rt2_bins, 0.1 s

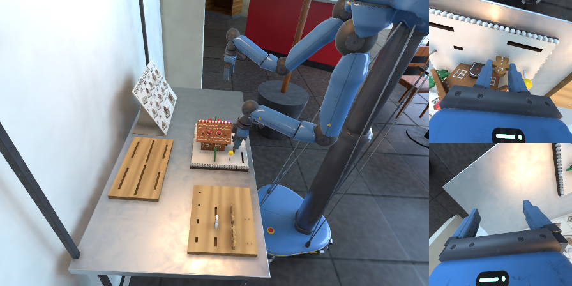R 584 -255 239, 0 0 -100, 0 100 0, 94. L 399 167 88, 17 -4 -98, -32 94 -10, 35. Base. Camera 243 1095 872, 21 -73 -65, -94 -33 7

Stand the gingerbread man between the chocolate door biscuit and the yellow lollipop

0 128 128 128 128 128 128 0 127 128 131 128 128 128 159 128 128 128
